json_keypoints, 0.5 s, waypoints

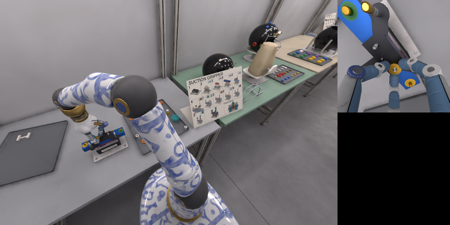R 480 253 119, 0 0 -100, -40 92 0, 18, tips 0 -16 146, 19 8 146, -13 8 146. Base. Head -30 47. Camera 9 111 657, 59 -34 -73, -50 -87 0
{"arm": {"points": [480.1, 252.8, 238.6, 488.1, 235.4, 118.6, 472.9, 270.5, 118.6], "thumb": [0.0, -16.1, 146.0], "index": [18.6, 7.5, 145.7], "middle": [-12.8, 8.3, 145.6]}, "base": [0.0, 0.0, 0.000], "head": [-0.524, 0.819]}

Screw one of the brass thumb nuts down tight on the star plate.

{"arm": {"points": [479.5, 254.2, 238.9, 487.5, 233.5, 119.0, 472.3, 275.3, 118.9], "thumb": [0.0, -19.3, 146.4], "index": [21.1, 9.3, 146.0], "middle": [-15.6, 9.7, 145.9]}}
